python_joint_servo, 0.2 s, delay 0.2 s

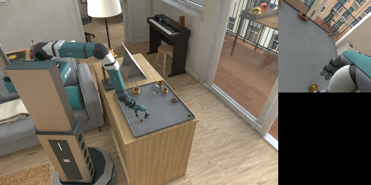R joints 91 83 86 -29 0, 70 -568 55, 0 -4 -100, -1 -100 4, 38, tips 15 20 125, 21 73 126, 4 74 126. Torso joints 914. Base. Camera -968 -638 1094, 79 6 -62, 5 -100 -4
arm.servo_j([1.580, 1.455, 1.497, -0.499, 0.003])
arm.gripper.move(0.038)
arm.move_thumb(0.015, 0.020, 0.125)
arm.move_index(0.021, 0.073, 0.126)
arm.move_middle(0.004, 0.074, 0.126)
torso.move(0.914)
base.move(0.000, 0.000, 0.000)

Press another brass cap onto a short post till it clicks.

arm.servo_j([1.582, 1.482, 1.472, -0.505, 0.001])
arm.move_thumb(0.015, 0.021, 0.125)
